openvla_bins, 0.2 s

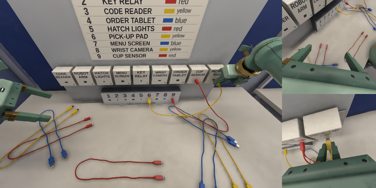R 370 -57 501, -4 28 96, 100 -2 4, 16. L -334 41 370, 55 33 77, 50 60 -62, 110. Base. Head -3 44. Camera 503, 0 -72 -70

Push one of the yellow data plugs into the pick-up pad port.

128 127 129 128 131 128 0 128 128 128 128 128 128 255 128 128 128 128 128
